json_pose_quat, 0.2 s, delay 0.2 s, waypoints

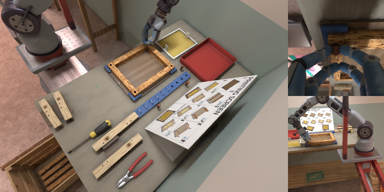R 588 469 888, 0 -48 -88, 100 0 0, 11, tips 18 -13 146, 18 13 146, -18 12 144, -18 0 143. Base. Camera 1035 -15 1505, -27 35 -90, 65 75 10
{"arm": {"position": [0.588, 0.469, 0.888], "rotation": [0.174, 0.684, 0.686, -0.176], "gripper": 0.011, "thumb": [0.018, -0.013, 0.146], "index": [0.018, 0.013, 0.146], "middle": [-0.018, 0.012, 0.144], "ring": [-0.018, 0.000, 0.143]}, "base": [0.000, 0.000, 0.000]}

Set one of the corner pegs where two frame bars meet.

{"arm": {"position": [0.588, 0.468, 0.893], "rotation": [0.180, 0.683, 0.684, -0.184], "gripper": 0.014, "thumb": [0.018, -0.016, 0.146], "index": [0.018, 0.016, 0.146], "middle": [-0.018, 0.015, 0.144], "ring": [-0.018, -0.003, 0.143]}}
